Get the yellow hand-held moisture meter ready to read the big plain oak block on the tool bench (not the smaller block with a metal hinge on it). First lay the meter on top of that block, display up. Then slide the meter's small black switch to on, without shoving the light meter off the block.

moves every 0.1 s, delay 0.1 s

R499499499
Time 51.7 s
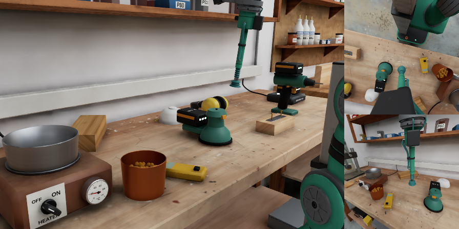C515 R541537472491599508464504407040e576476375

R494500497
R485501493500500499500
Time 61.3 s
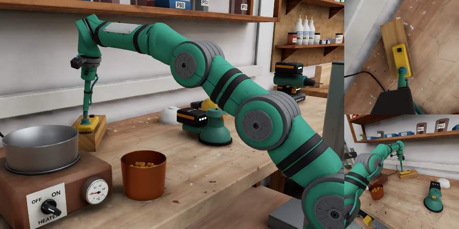C515 R423575497483598513599517502040e510518429

R501482509506504509500
R500484512507506512500
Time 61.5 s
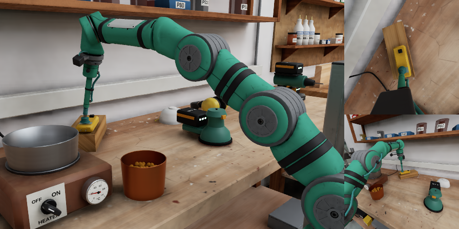C515 R423571499478596517597522500040e513514427

R501486514507507514500
R501488516508507514500
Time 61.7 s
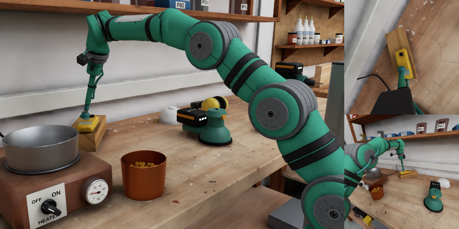C515 R423568502470593523595532497040e518507424

R500490517508506514500
R500492518508506514500
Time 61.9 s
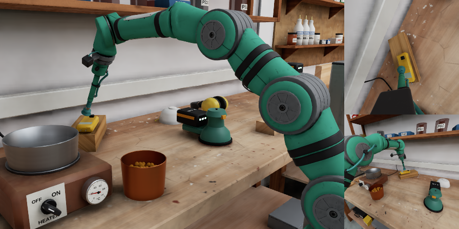C515 R423566506462587530591542494040e524501421

R500494519508507514500
R500496518508507514500
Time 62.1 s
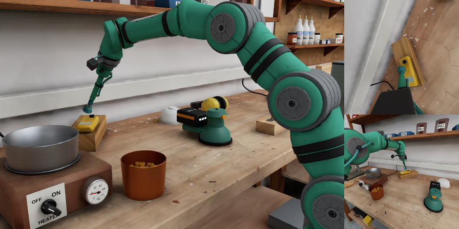C515 R423565510455581537586551492040e529498419

R500498517508506514500
R500499515508506514500
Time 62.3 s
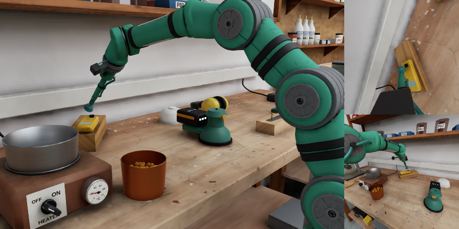C515 R423565514448574543579560491040e532496417

R500501511507506513500
R500503506506505511500
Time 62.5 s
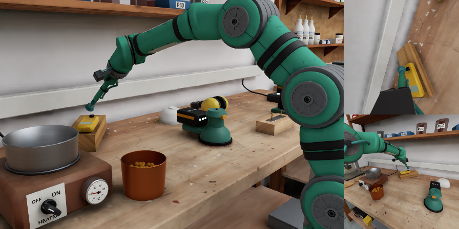C515 R423565517443566550572569491040e535495416

R500502502504503506500
R500500500502501502500
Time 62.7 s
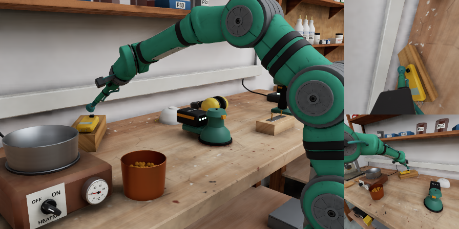C515 R423566518441560554567574491040e536495414

hold
hold
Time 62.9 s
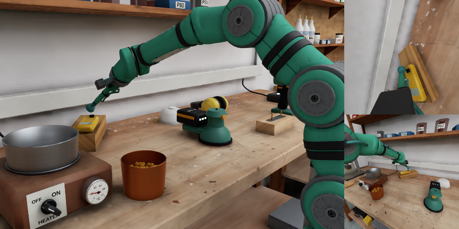C515 R423566518440559555566574492040e536495414

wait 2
R501498498
R502498498
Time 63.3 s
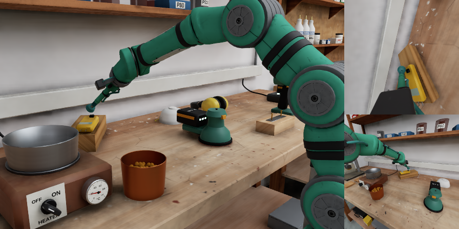C515 R423566518440559555566574492040e536495414

hold
hold
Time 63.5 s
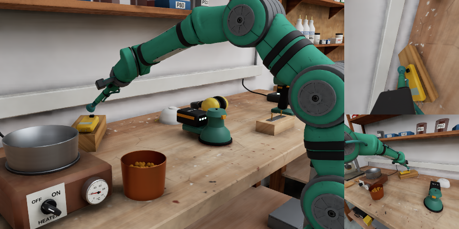C515 R423566518440559555566574492040e537494414

R500499499
hold
R500502499
R500506499
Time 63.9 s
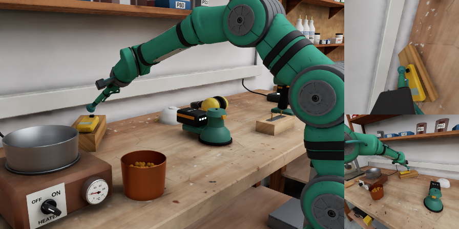C515 R423566518440559555566574492040e537494414

R499509499
R498508501
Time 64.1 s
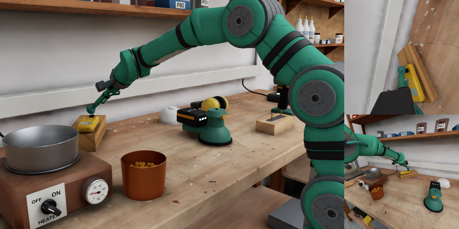C515 R423568518441559555566574492040e536495414

R496505501
R495503500
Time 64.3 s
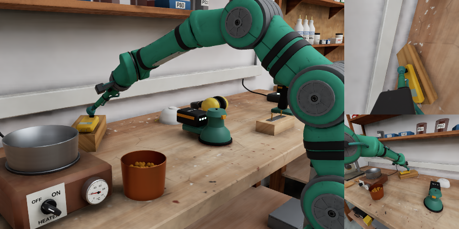C515 R422569519440559555566574492040e536496414

R494502499500499500500
R493502499
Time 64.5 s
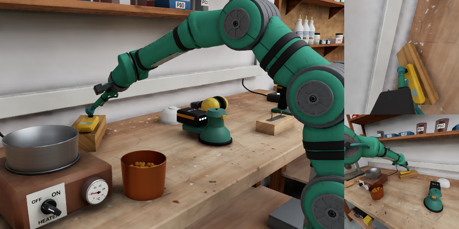C515 R421570518440559554566574492040e535496415

R493501499500499500500
R493501499
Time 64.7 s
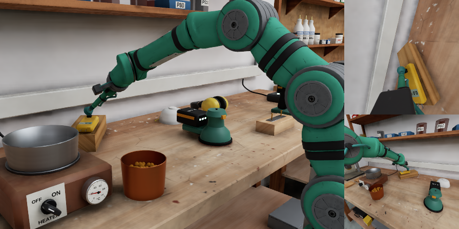C515 R419570518440559554566574493040e534497415

hold
R498502499
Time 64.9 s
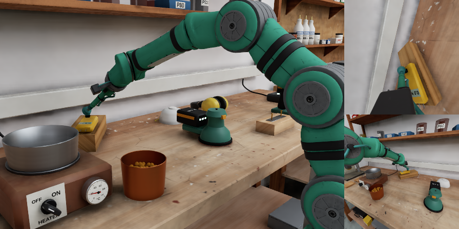C515 R418570518440559554566574493040e533497416

hold
hold
hold
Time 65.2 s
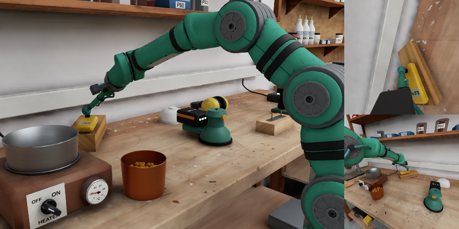C515 R418570518440559554566574493040e533497416

R502497498
R503490496
R504478496
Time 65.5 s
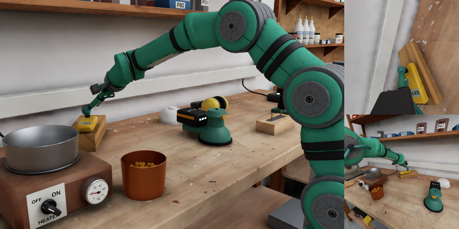C515 R418569518440559554566574493040e533497416

R505468495
R510461491
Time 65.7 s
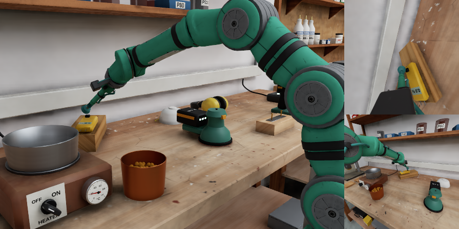C515 R419565517440559554566574493040e535496414

R515457486
R520458482
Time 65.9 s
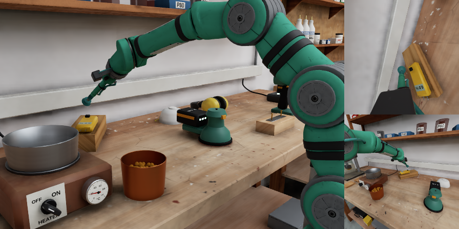C515 R421557516440559554566575493040e538493412

R522463480
R520471482
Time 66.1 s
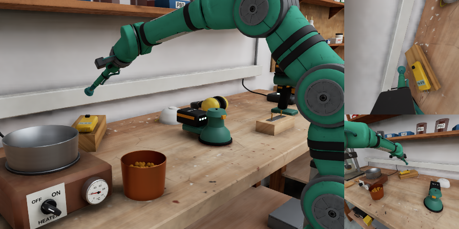C515 R425548512439558554566575493040e542489407

R515480485
R508490492
